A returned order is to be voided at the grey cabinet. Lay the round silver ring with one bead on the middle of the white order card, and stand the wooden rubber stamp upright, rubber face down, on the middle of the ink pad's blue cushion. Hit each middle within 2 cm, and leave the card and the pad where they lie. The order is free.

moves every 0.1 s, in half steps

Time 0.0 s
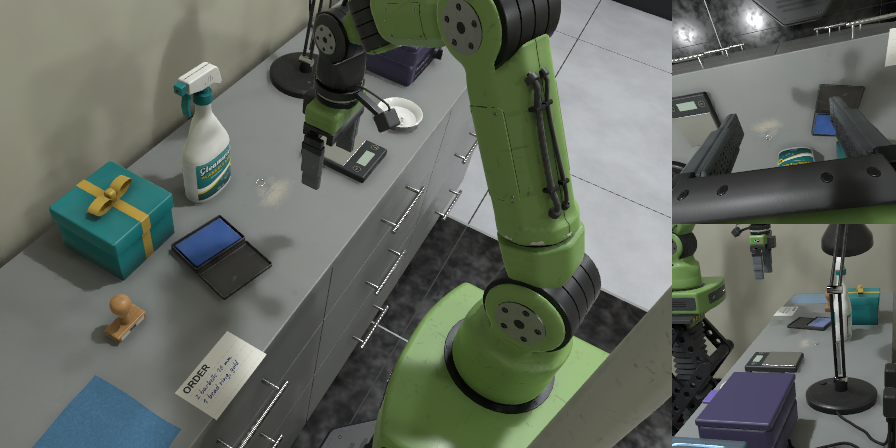C548 R515660425500600500450500414094e546566380

R502498500500500500460
R495506511500502500460
R483516530500506500460
R472526545500516500500
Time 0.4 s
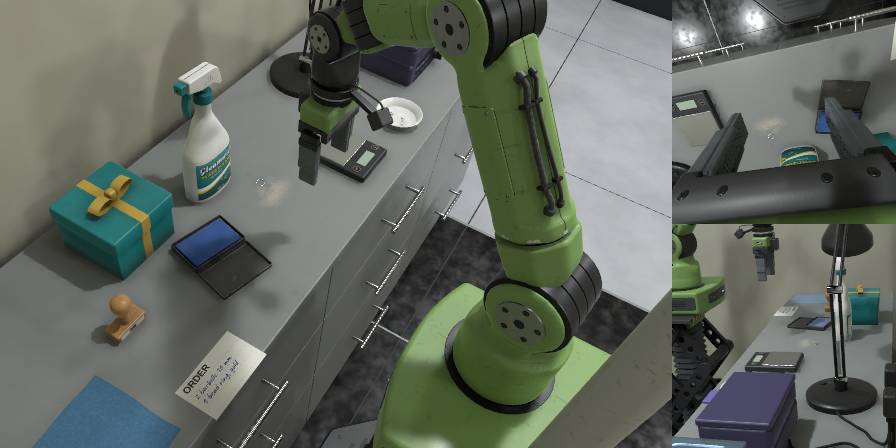C548 R513662429501600499447500415077e544567383

R465532554500526500460
R464534556500532502462
R463534554500534502500
R465534554502536502500
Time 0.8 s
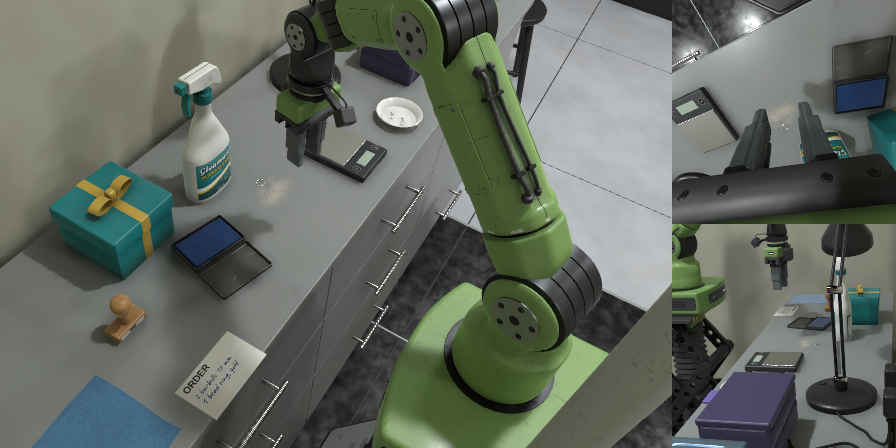C548 R505670440500600499429500429032e537577393

R465534554502536500500
R465534554502536500500
R467536552500536502500
R469542547500536502500
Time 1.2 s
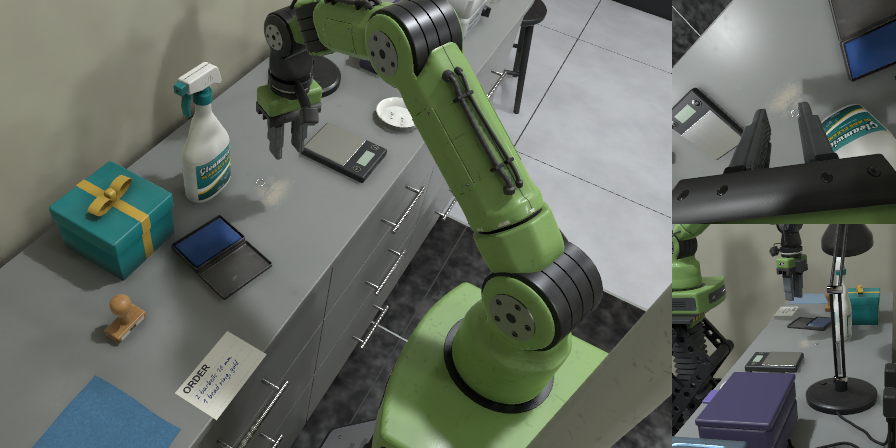C548 R499676450501600499415500447032e533589403

R469546545502536502500
R468548541502536502500
R468550540502536502500
R474556537500534500500
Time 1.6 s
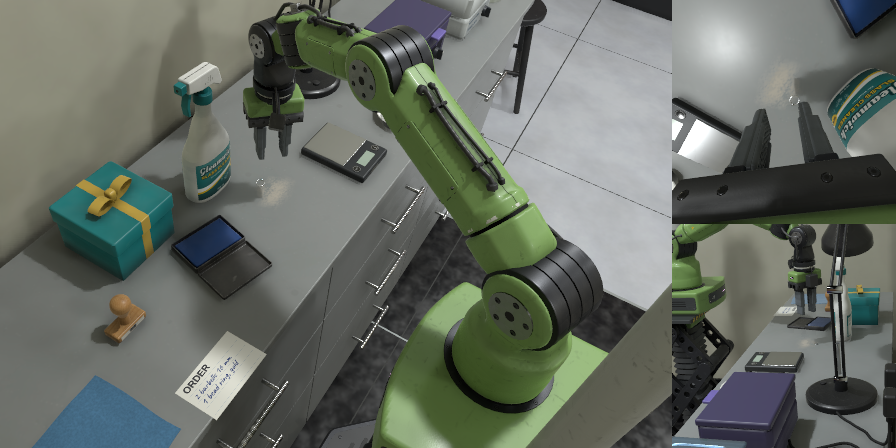C548 R491688460500600499404500473032e529604411

R479564534500530500500
R487562526502522502500
R491552513502512502500
R496532504
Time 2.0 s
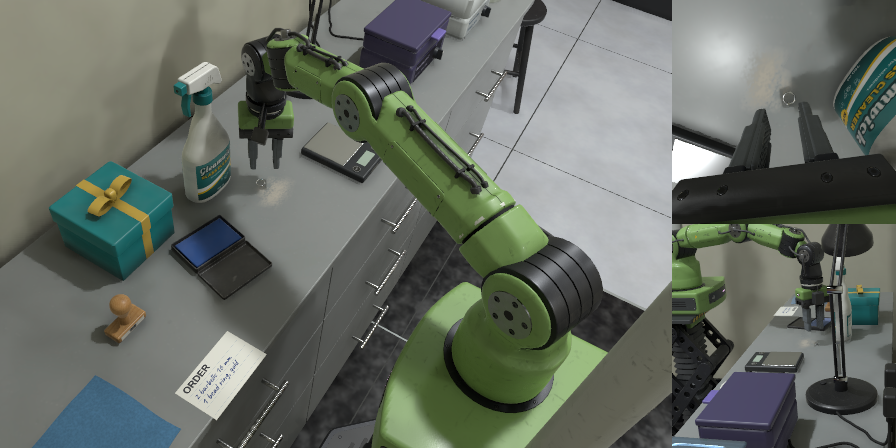C548 R489699464500600499401500486032e527621415

hold
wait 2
R502498498
hold
hold
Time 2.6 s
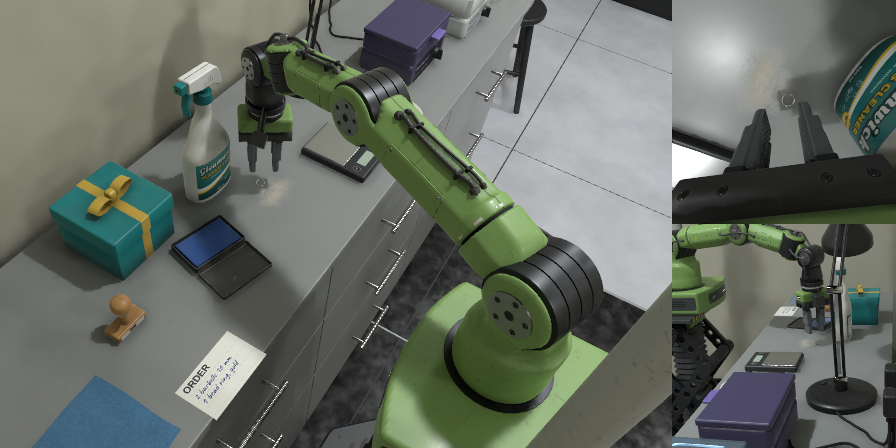C548 R488701465500600500401500486032e527623416

R504496496
hold
hold
hold
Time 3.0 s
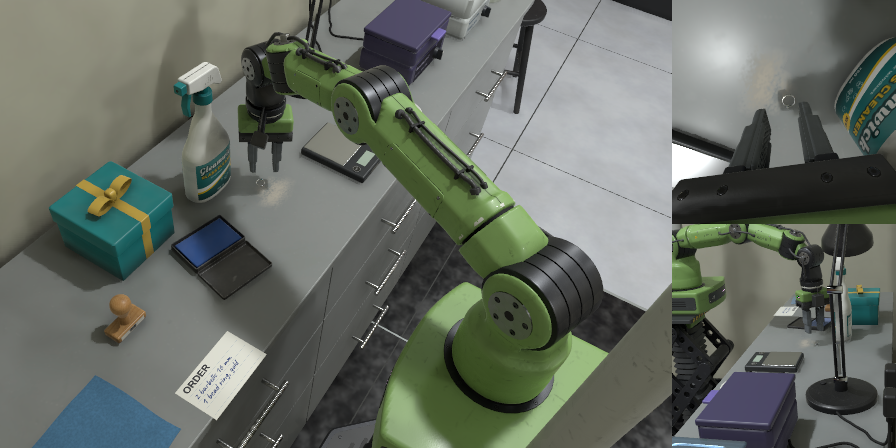C548 R488701464500600500401500486032e527622415

R500520498
R498542498
R496548498
R496536498
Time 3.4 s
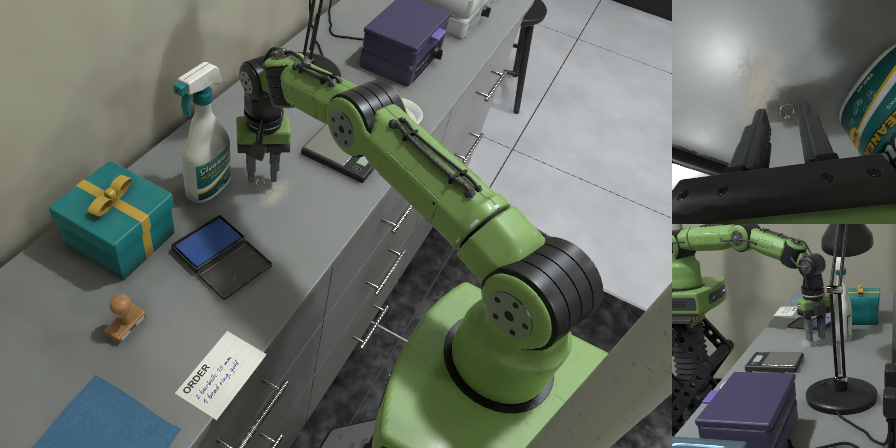C548 R487709464500600499401500486032e526628416

R498526498
R502516500
R502508500
R502500500
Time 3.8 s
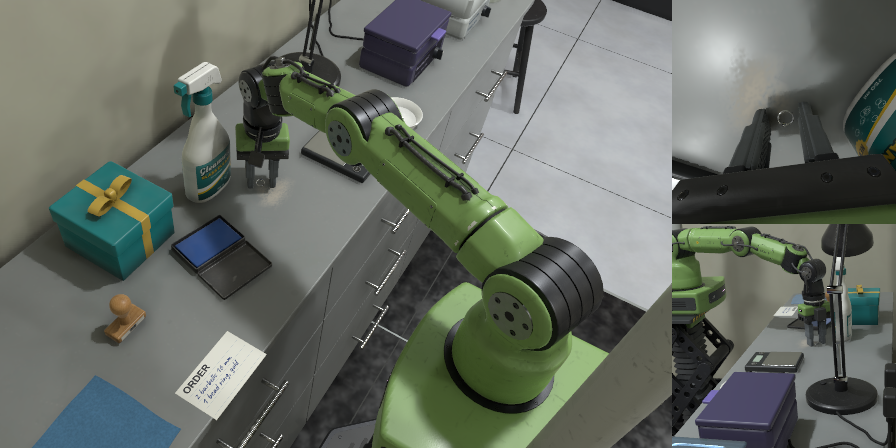C548 R487712464500600500401500486032e526632416

hold
hold
R502500500500500500483
hold
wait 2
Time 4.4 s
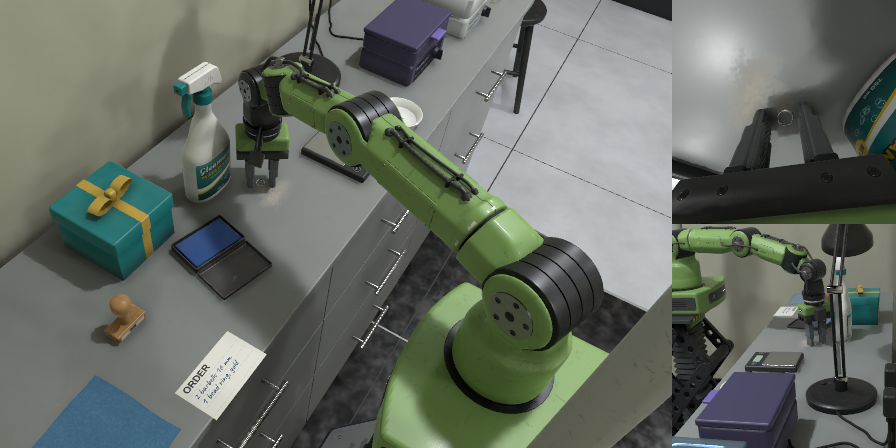C548 R487712464500600500401500486029e526632416

hold
hold
R504498498
R504494498
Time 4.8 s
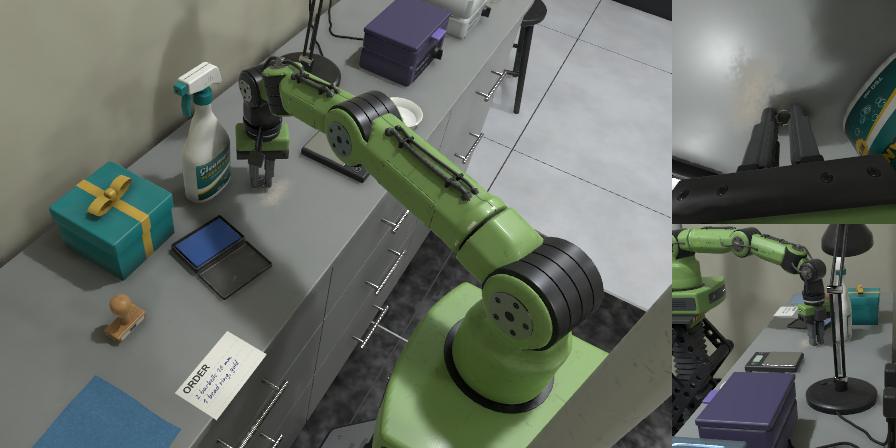C548 R487712464500600500401500486017e526632416

R504486496
R505474493
R507464491
R509460489
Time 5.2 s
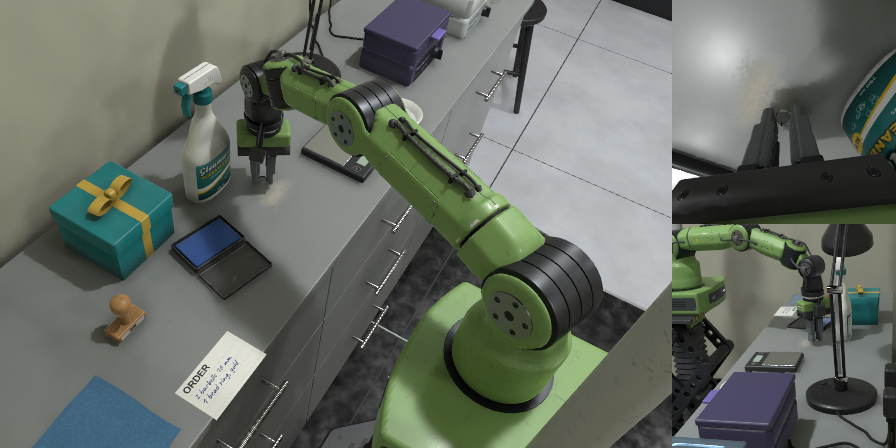C548 R488708464500600500401500486017e526626416

R507468491
R503482494
hold
hold
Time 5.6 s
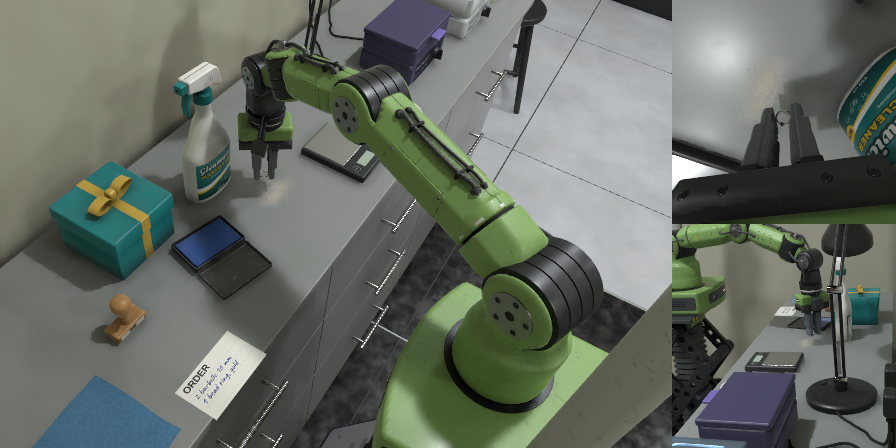C548 R488704462500600500401500486017e526621415

hold
R511478473500498500500
R520462442500492500500
R527462411500482500500
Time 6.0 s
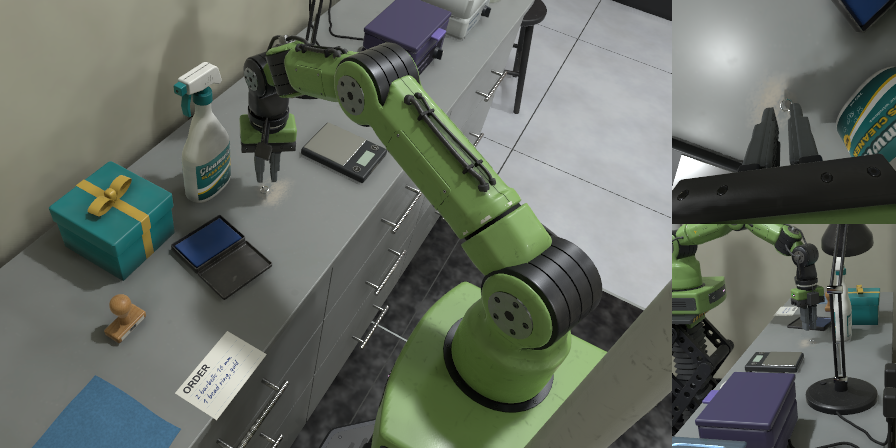C548 R491700455500600500402500482015e527611412

R529478392500474500500
R518490384500466500500
R504496383500464500500
R492498382498462498500
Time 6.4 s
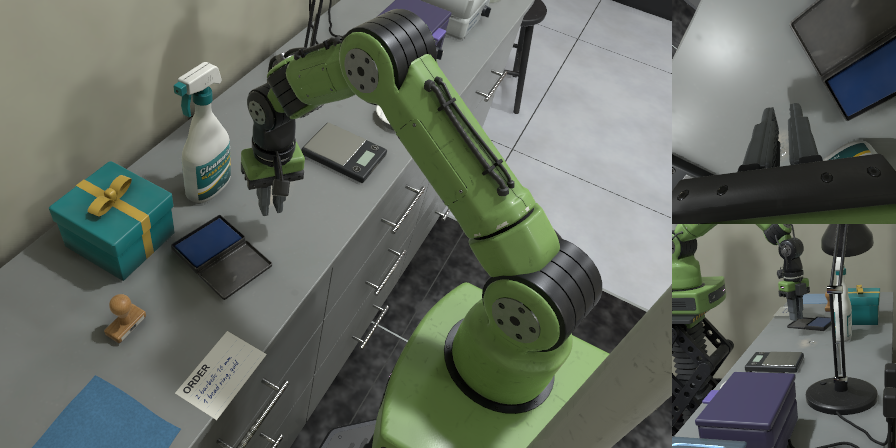C548 R493698432499600500408500460015e526594401

R486498381498462498500
R484498381498462498500
R484498381500464500500
R482498383500464500500
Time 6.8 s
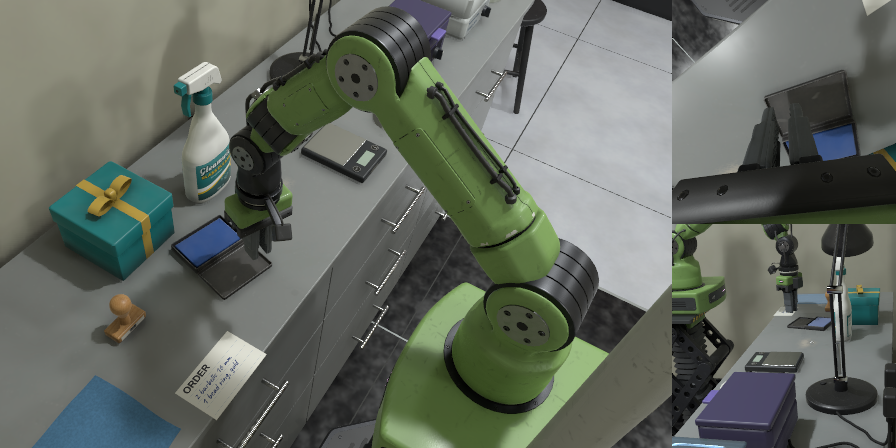C548 R490698411500600500420500440015e522587389

R480498385500462500500
R480496385500462500500
R482496385500464500500
R482496385498464500500
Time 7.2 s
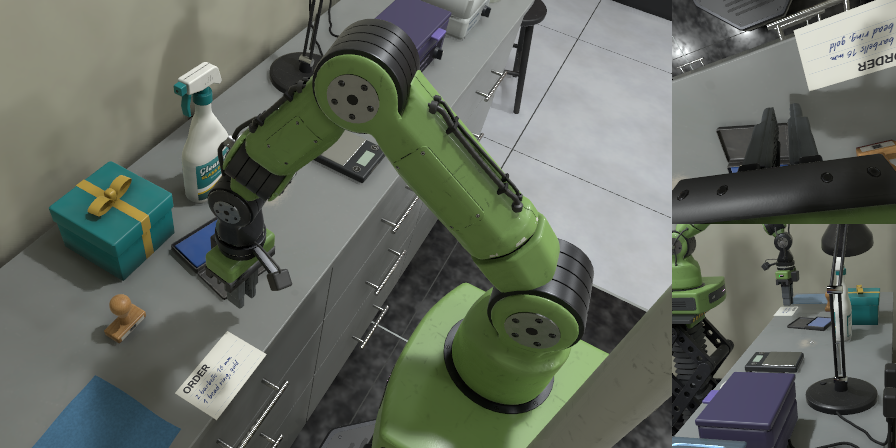C548 R485698384500600500441500419015e518584376

R483500389498466500500
R481518397500474500500
R483538409500482500500
R490548441500490500500
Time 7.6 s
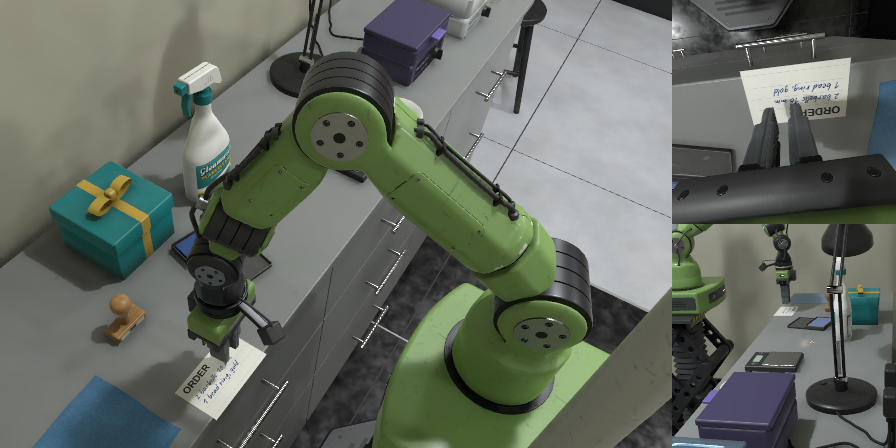C548 R481703364500600500456500410015e513586366

R497548468
R501538490
R500526498
R500510500
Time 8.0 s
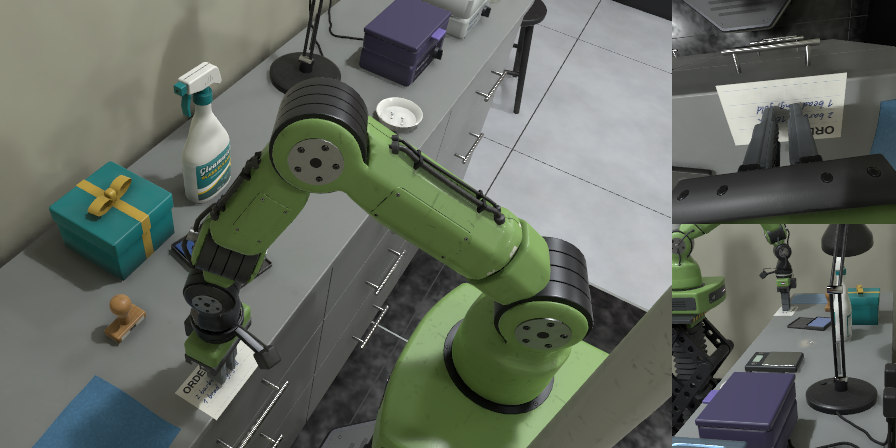C548 R480711362500600500457500410015e508593364

R502502500
hold
hold
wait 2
R502496504
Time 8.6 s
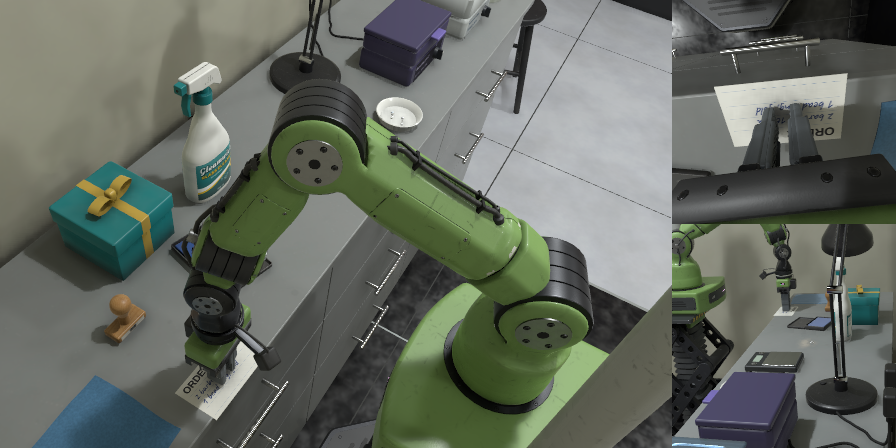C548 R480711362500600500457500410015e507593364

hold
R502496504
hold
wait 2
R505480526500500500517
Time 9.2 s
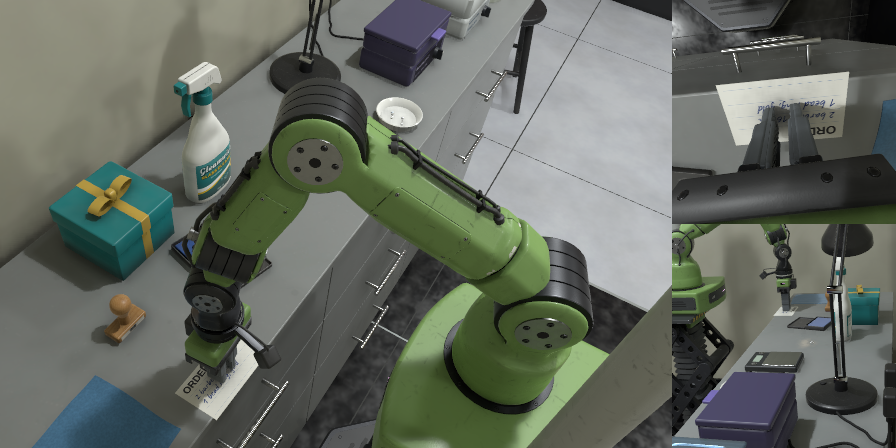C548 R480711362500600500457500410015e508593364

R510462555500502500500
R512450581500504500500
R515450591498504500500
R514456601500506500500
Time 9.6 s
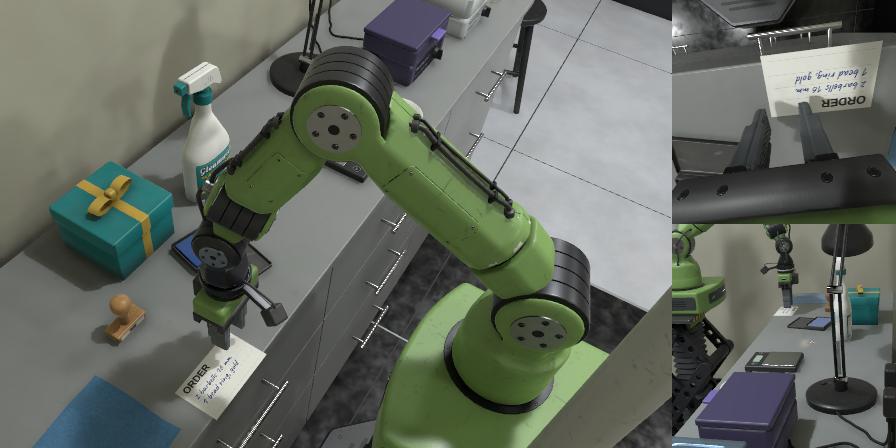C548 R482704374500600500455500411032e514587371

R515468605500506500500
R513480611500506500500
R514490613500506500500
R514496615500508500500
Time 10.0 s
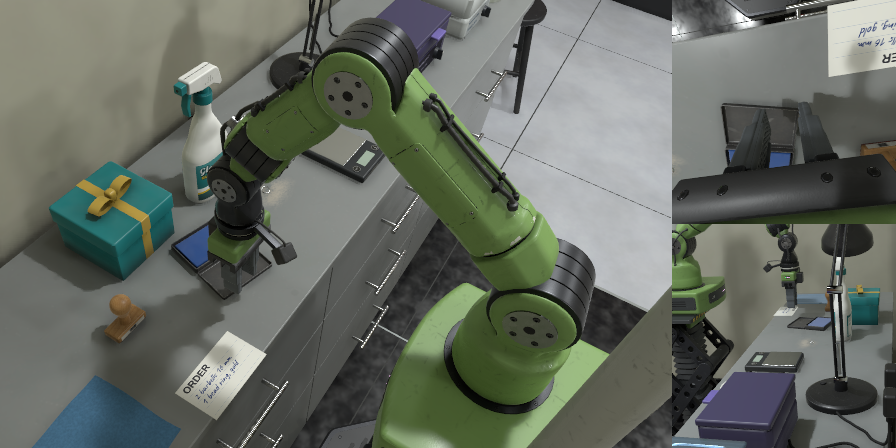C548 R484698399500600500451500413032e518586382

R512500613500508500500
R510500612500506500500
R511500607500506500500
R513498607500506500500
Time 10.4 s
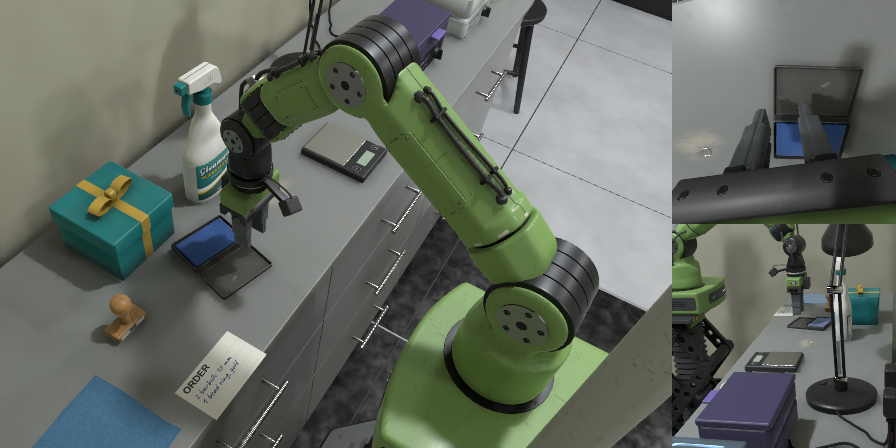C548 R486698422501600499447500415032e521592393

R513498607500508502500
R513498611502506502500
R513498609502506500500
R513500603
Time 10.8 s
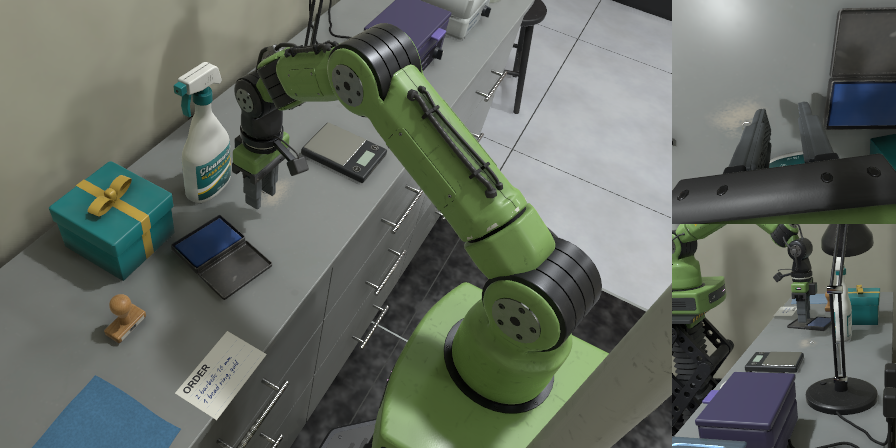C548 R489698441500600500444500417032e524601405

R510502595
R509508569500502502500
R506514542
R502510518
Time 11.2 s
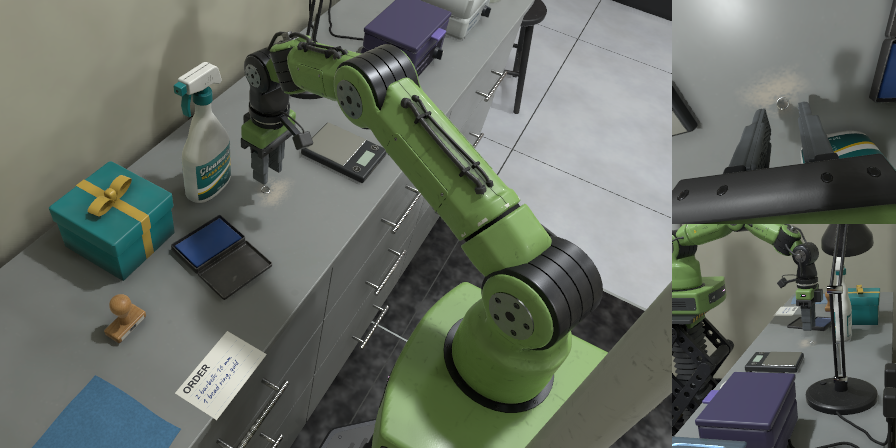C548 R491700459500600499442499419032e527613413

R500502504
hold
hold
hold
hold
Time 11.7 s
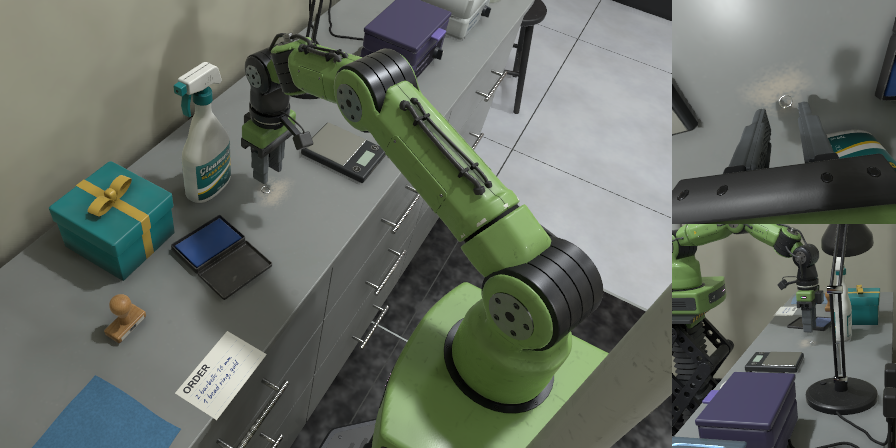C548 R490701460500600499442500419032e527614413

hold
R500498496
hold
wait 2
R502520500
